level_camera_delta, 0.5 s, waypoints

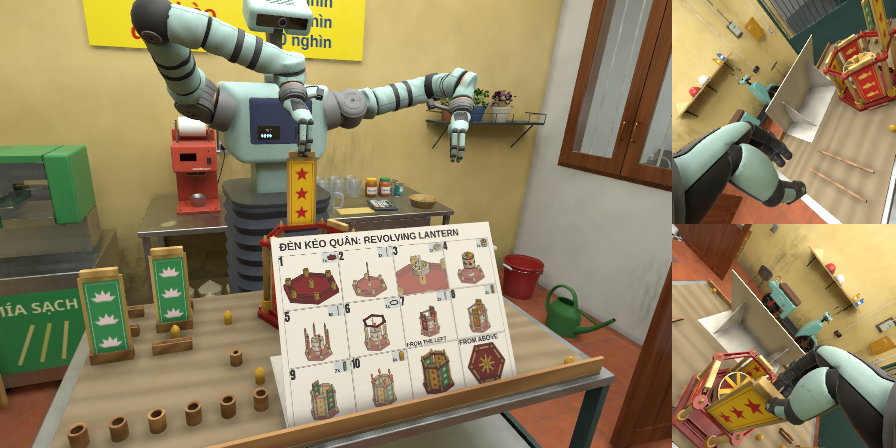R -69 140 895, -1 100 -2, 32 -2 -95, 7, tips 13 26 104, 18 46 105, 3 46 105. L 312 161 1030, 0 100 0, 12 0 99, 29, tips 12 -19 104, 17 -60 106, 3 -60 105. Base. Camera 510, 1 33 94, 100 -3 0

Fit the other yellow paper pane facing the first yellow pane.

R501514500500500500493t500510497i499494498m500496498 L500500500500500500499t500500500i500500500m500501500
